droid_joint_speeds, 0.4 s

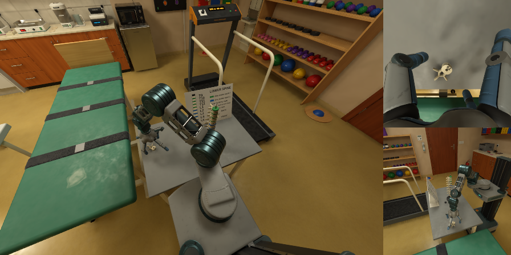R joints 8 -45 48 98 0 33 -98, 551 220 68, 0 0 -100, -71 71 0, 120, tips 0 -68 158, 124 0 138, 0 71 158, -124 0 138. Torso joints 590. Base. Head -22 52. Camera 10 135 855, 58 -23 -78, -37 -93 0

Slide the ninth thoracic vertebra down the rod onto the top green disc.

[-0.01, 0.00, 0.03, -0.01, 0.00, -0.02, 0.00, 0.46, 0.000, 0.040, 0.000, 0.000, 0.000, 0.000, 0.000, -0.034, 0.000, 0.000, 0.000, 0.000, 0.000, 0.000, 0.000, 0.000, 0.00, 0.00]
